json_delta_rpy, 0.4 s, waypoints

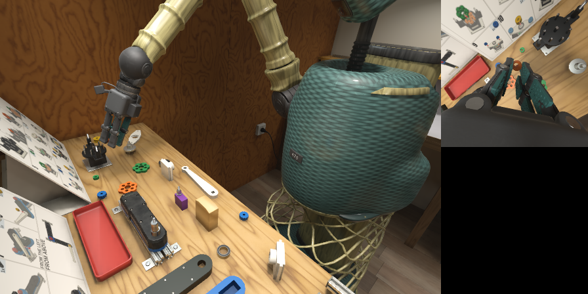R 752 -189 152, 42 2 -91, -59 -75 -29, 17. Base. Camera 714 500 485, -37 -79 -49, -92 40 4

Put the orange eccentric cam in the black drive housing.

{"arm": {"position": {"x": 20.1, "y": -35.2, "z": 1.7}, "rotation": {"roll": -9.6, "pitch": 3.6, "yaw": 21.0}, "grip": 0.00}}
